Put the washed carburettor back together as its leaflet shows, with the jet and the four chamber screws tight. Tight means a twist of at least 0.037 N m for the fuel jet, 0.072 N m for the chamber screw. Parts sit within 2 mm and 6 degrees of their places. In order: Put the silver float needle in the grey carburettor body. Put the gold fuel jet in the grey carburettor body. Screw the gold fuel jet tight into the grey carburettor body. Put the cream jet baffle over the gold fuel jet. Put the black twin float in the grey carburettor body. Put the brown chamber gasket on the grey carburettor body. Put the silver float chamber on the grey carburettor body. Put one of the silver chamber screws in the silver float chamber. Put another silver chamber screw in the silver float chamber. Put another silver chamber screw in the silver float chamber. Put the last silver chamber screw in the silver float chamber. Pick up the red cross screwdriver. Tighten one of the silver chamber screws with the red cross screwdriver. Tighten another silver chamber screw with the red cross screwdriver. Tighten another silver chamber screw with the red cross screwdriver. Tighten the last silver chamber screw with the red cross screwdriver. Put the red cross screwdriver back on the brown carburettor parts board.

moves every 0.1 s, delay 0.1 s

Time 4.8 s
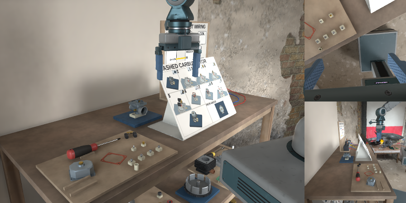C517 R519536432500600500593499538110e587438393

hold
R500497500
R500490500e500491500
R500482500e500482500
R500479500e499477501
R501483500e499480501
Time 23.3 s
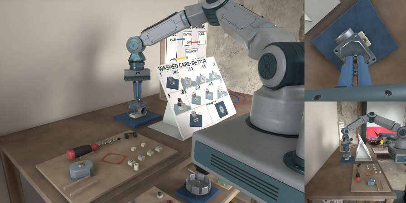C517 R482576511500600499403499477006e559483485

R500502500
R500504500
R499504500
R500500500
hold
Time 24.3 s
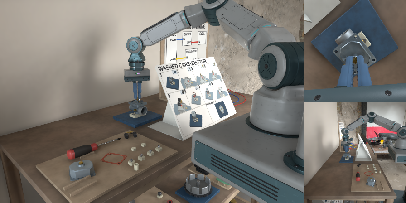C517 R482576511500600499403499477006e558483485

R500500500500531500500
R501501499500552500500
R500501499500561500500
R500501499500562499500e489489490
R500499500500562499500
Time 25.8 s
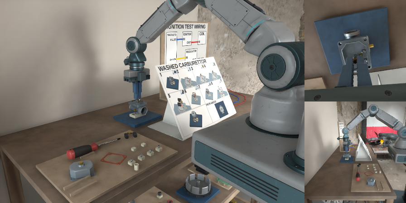C517 R482576511500600501583499556006e542469469

R500500500500562500500e487497488
R499500500500562500500
R500500500500562500500
R499499500500562500500
R500499500500562500500
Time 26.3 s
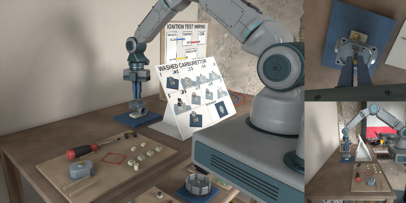C517 R482576511501600500582499443006e533467460

R500499501500562500500
R500500501500562500500e487500488
R500500501500562500500
R500500501501553500500
R500500500501531500500
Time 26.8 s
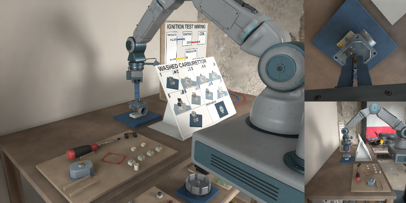C517 R482576511500600499488499401006e526467454

R501500500500511500514
R501500501500502500507
hold
hold
R500500499500490500500
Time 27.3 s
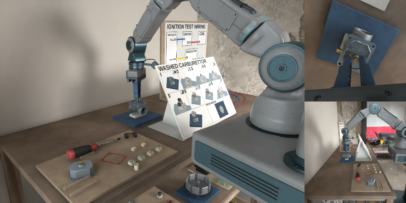C517 R482576511500600500470500405013e525467453

R501500500500468500500
R501500500500449500500
R501499500500439500500
R501499500500438500500e518499516
R501499500500438500500
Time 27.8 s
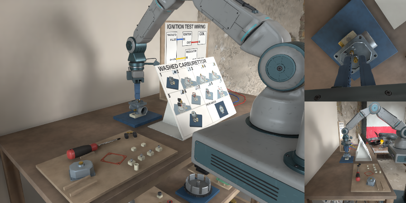C517 R482576511500600500530500405013e529466457

R500500500500438500500
R500500499500438500500
R500500499500438500500
R500500500500438500500
R500501501500438499500
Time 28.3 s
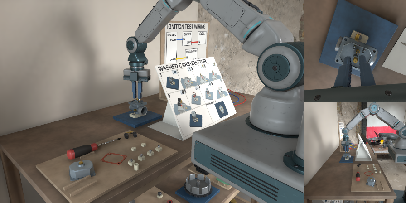C517 R483576511500600501598500482013e537467464

R500501501500438499500e516508516
R500500500500438500500
R500499501499438500500
R500499500500438500500
R500500500500438500500
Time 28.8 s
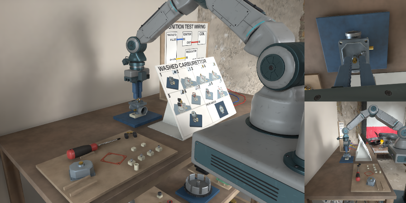C517 R482575512500600501561499579013e545470471

R500500500500438500500
R501500500500437500500
R500500500500437500500e514512514
R500500500500438500500
R499500500500438500500
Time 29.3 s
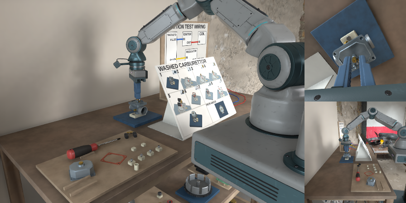C517 R482575512500600500457499591013e552475477

R499500500500438500500
R500500500500438500500
R501500500500438500500e512514512
R501500500500447500500
R500501500500469500500
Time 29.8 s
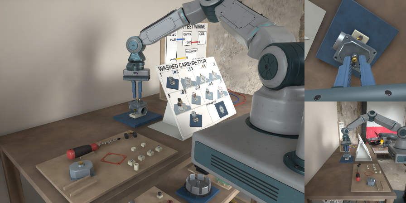C517 R482575511500600500400500504013e557481483

R500500500500489500487
hold
hold
hold
hold
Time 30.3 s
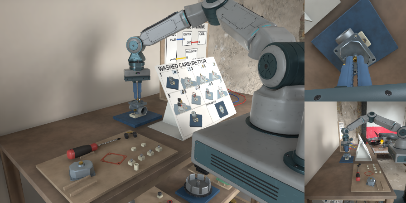C517 R482576511500600500403500477006e558483485

hold
R500501499500525500500
R500501499500549500500
R500501499500561500500
R500501499500562500500e490489491
R500501499500562500500
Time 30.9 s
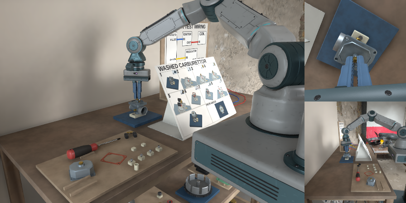C517 R482576511499600500405499530006e556479482

R500501499500562500500
R500501499500562500500
R499501499500562500500
R499501499499562500500
R499501499499562500500e487493489
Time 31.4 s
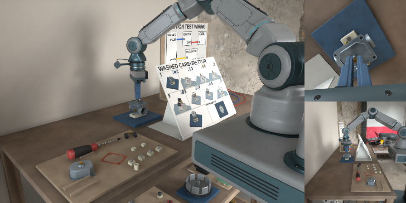C517 R482576512499600501493499600006e548472475

R499500500500562500500
R499500500500562500500
R499500500500563500500
R499500500500563500500
R499500500500562500500e487496488
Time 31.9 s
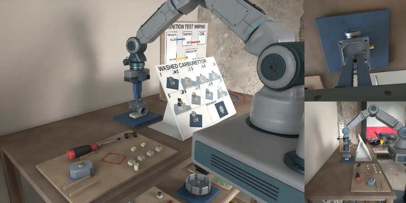C517 R482576511500600501579500561006e543469469

R499500500500562500500
R500500500500562500500
R500501500500562500500
R500501500500562500500
R499501500500562500500
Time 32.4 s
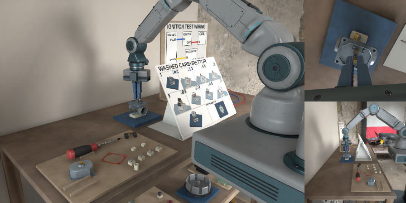C517 R483576511501600500591499457006e535467462

R499501500500562500500e486500488
R499501500500562500500
R499501499500562500500
R500501499500558500500
R500501499500538500500
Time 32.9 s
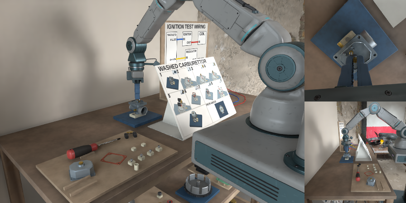C517 R482576511500600499504499400006e528467456

R500501499500515500514
R500501499500502499507
hold
hold
R501500500500496500500
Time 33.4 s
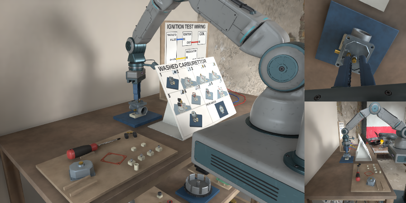C517 R482576510500600500471500404013e525467453

R501499500500476500500
R500499500500453500500
R500499501500440500500e518498516
R500500500499438500500
R500499501499438500500
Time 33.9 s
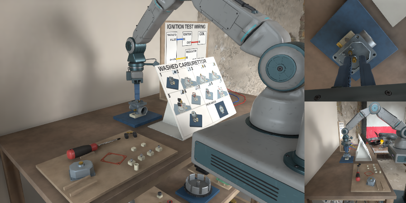C517 R482576510501600500524500403013e529467456

R500500500500438500500
R500499500500438501500
R500500500500438500500
R500500500500438500500
R499500500499438500500
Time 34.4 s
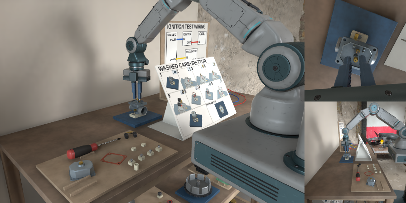C517 R482576511501600500597500476013e537467464

R500500500499438500500
R501500501500438500500e517507516
R501500500500438500500
R500500500500438500500
R500500500500438500500
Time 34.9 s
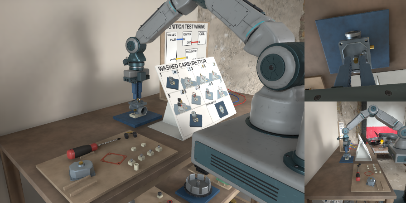C517 R482576512500600500566500575013e544470471

R499500500500438500500
R501500500500438500500
R501500500500438500500e515511514
R501500500500438500500
R500501500500438500500
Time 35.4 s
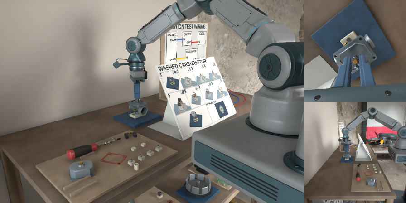C517 R482576511500600500454500589013e552476479

R500501500500438500500
R500500500500438500500
R500500500500437500500e512515512
R500501500500441500500
R500501500500462500500
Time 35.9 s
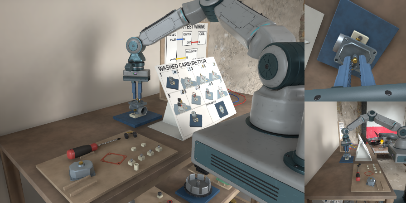C517 R481576511500600500401500511013e557481483

R500500499500485500487
hold
hold
hold
hold
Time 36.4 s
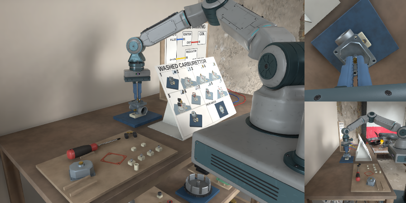C517 R482576511500600500403500478006e558483485

hold
R500500500500524501500
R500500500500548501500
R500500500500561500500
R500500500500562499500e489490491
R499500500500562500500
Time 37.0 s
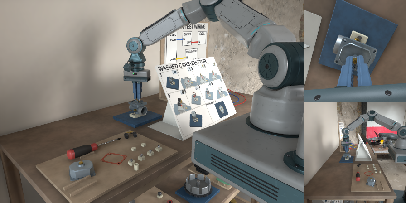C517 R482576511499600500413499550006e555478481

R499500500500562500500
R499500499500562500500
R499500499500562500500
R499501499500562500500
R499501499500562500500
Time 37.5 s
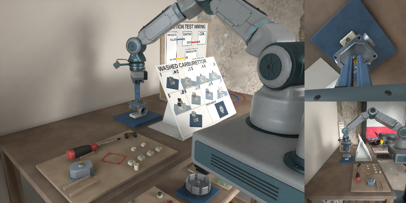C517 R482576512500600501493499600006e550474476

R499501499500562500500
R499501499500562500500e488493488
R500500499500563500500
R500500500499563500500
R500500499500562500500
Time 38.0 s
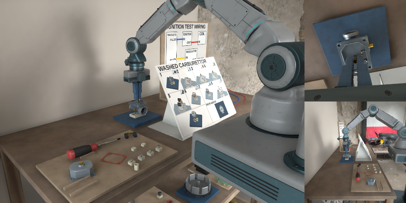C517 R482576512501600501586499551006e543469470

R500500499500562500500
R500500499500562500500
R500500499500562500500
R500500499500562500500e487498488
R500500499500562500500
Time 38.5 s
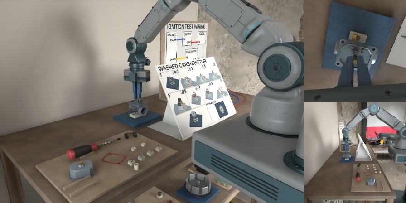C517 R483576511501600500579499439006e534467461

R500500499500562500500
R500500500500562500500
R500500500500562500500
R500500500500558500500
R500500500500538500500
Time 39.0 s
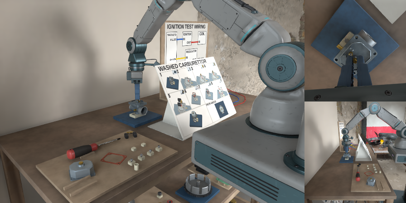C517 R482576511500600499484499401006e526467454

R500500500500516500514
R500500500500502500507
hold
hold
R501500501500497500500
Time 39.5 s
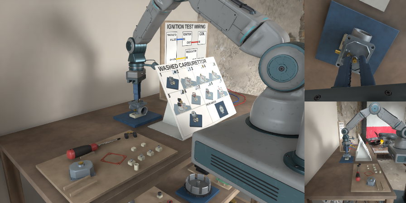C517 R482576511500600499471499404013e525467453

R500499500500479500500e508499507
R500499500500458500500
R501499500500446500500
R501499500500444500500
R500499500500444500500
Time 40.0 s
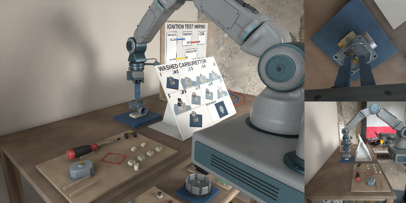C517 R483576511500600499537499407013e530467458

R500499500500444500500
R500500500500444500500
R500500500500444500500e515502515
R499501500500444500500
R500500500500444500500
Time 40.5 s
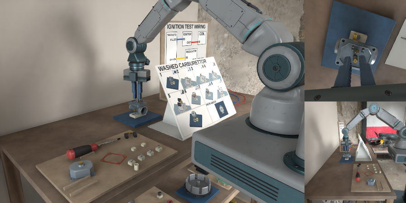C517 R483576511501600500595499470013e536467463

R500501500500445500500
R500500500500445500500
R500500500499444500500
R500499500499444500500
R500500500500444500500e514508514
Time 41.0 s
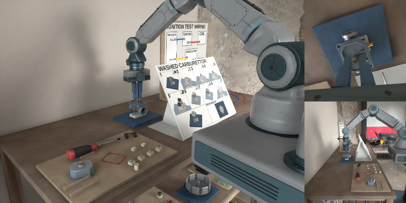C517 R482576512500600500572500570013e544470470

R499501500500448500500
R500501500500466500500
R500501500500486500487
hold
hold
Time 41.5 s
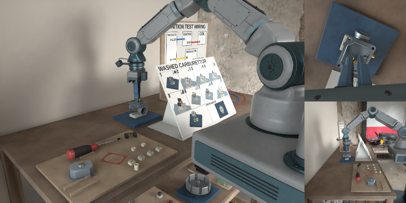C517 R482576512500600500529500596006e547472474

hold
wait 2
R500500499500521500500
R500501499500543500500
R500501499500554500500
R500501499500555500500
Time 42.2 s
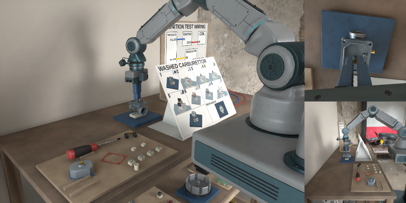C517 R482576512500600501562499578006e545471472

R500501499500555500500
R500500499500555500500e489496490
R500500499500555500500
R500500499499555500500
R500500499500555500500
